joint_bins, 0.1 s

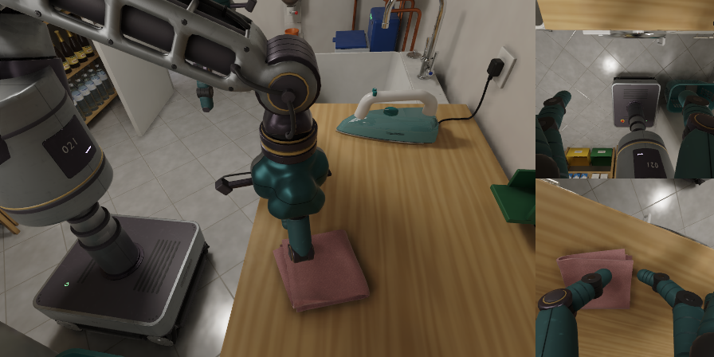R joints 8 63 7 58 -28 62 -100, 872 -252 974, -3 3 -100, -34 94 3, 47, tips 0 -39 232, 37 163 207, 0 36 235, -37 163 207. L joints -29 33 -24 106 -10 46 105, 641 123 1134, 0 0 -100, 0 -100 0, 202, tips 0 119 232, 37 -164 207, 0 -117 234, -37 -164 207. Torso joints 219. Camera 934 -614 1489, -19 70 -69, 98 17 -9

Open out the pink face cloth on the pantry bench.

129 130 128 127 128 126 128 60 128 128 128 128 128 128 128 128 128 128 128 128 128 128 128 128 128 128 128 255 128 128 128 128 128 128 128 128 128 128 128 128 128
